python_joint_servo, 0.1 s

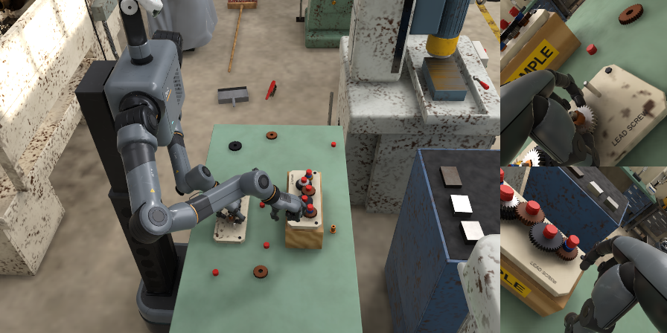R joints 19 68 -54 121 19 -52 65, 510 -221 163, 0 0 -100, 99 12 0, 43, tips 17 6 120, 27 87 121, 6 44 75, -13 40 67. L joints -11 2 -70 86 -45 -63 68, 292 -125 20, 2 2 -100, -98 20 -1, 22, tips 17 -20 108, 26 -72 109, 6 -45 63, -14 -43 56. Torso joints 858. Base. Camera 528 -1193 1358, -10 71 -70, 99 9 -5
right.servo_j([0.325, 1.195, -0.938, 2.112, 0.336, -0.911, 1.127])
right.gripper.move(0.043)
right.move_thumb(0.017, 0.006, 0.120)
right.move_index(0.027, 0.087, 0.121)
right.move_middle(0.006, 0.044, 0.075)
right.move_ring(-0.013, 0.040, 0.067)
left.servo_j([-0.195, 0.040, -1.228, 1.505, -0.786, -1.103, 1.191])
left.gripper.move(0.022)
left.move_thumb(0.017, -0.020, 0.108)
left.move_index(0.026, -0.072, 0.109)
left.move_middle(0.006, -0.045, 0.063)
left.move_ring(-0.014, -0.043, 0.056)
torso.move(0.858)
base.move(0.000, 0.000, 0.000)

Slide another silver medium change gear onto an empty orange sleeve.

right.move_thumb(0.016, 0.007, 0.120)
right.move_index(0.027, 0.086, 0.121)
right.move_ring(-0.013, 0.040, 0.066)
left.servo_j([-0.196, 0.040, -1.228, 1.509, -0.785, -1.106, 1.187])
left.gripper.move(0.024)
left.move_thumb(0.018, -0.018, 0.108)
left.move_index(0.026, -0.073, 0.109)
left.move_ring(-0.013, -0.043, 0.056)
